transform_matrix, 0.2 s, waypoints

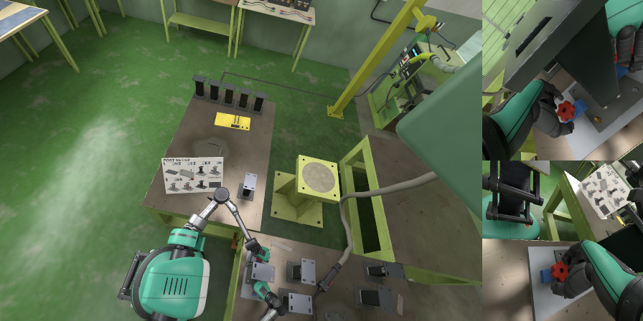R 565 39 65, 0 1 -100, -76 64 0, 35, tips 15 13 124, 15 80 125, 7 44 74, -10 40 66, -22 39 60. L 573 214 68, 0 0 -100, -98 21 0, 34, tips 15 -13 124, 15 -81 125, 6 -43 74, -10 -40 66, -21 -39 60. Base. Camera 278 17 1475, 3 54 -84, 98 16 14
right matrix: -0.645 -0.764 0.002 0.565 -0.764 0.645 0.005 0.039 -0.005 0.001 -1.000 0.065; gripper: 0.035; thumb: 0.015 0.013 0.124; index: 0.015 0.080 0.125; middle: 0.007 0.044 0.074; ring: -0.010 0.040 0.066; little: -0.022 0.039 0.060
left matrix: -0.210 -0.978 0.001 0.573 -0.978 0.210 -0.003 0.214 0.003 -0.002 -1.000 0.068; gripper: 0.034; thumb: 0.015 -0.013 0.124; index: 0.015 -0.081 0.125; middle: 0.006 -0.043 0.074; ring: -0.010 -0.040 0.066; little: -0.021 -0.039 0.060
base: 0.000 0.000 0.000

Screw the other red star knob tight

right matrix: -0.655 -0.756 0.000 0.565 -0.756 0.655 0.001 0.039 -0.001 0.001 -1.000 0.066; gripper: 0.019; thumb: 0.015 0.024 0.124; index: 0.015 0.069 0.125; middle: 0.007 0.043 0.074; little: -0.021 0.039 0.059
left matrix: -0.223 -0.975 0.001 0.573 -0.975 0.223 -0.003 0.213 0.003 -0.002 -1.000 0.067; gripper: 0.018; thumb: 0.015 -0.025 0.124; index: 0.015 -0.069 0.125; little: -0.022 -0.039 0.059
